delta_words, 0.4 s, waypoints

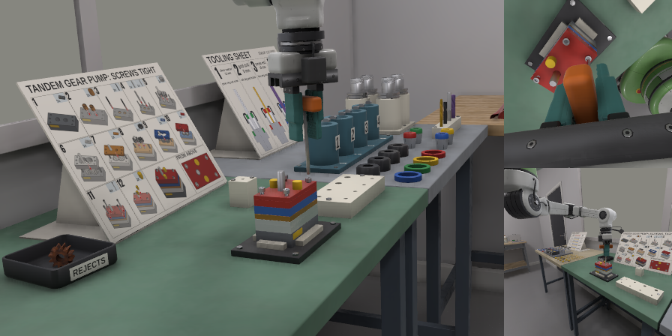R 72 163 987, 0 100 0, 91 0 40, 21. Base. Camera 1169, -1 21 98, 100 6 0

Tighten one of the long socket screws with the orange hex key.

R left 3 up 4 near 3 ccw 54 close 21 B500500500
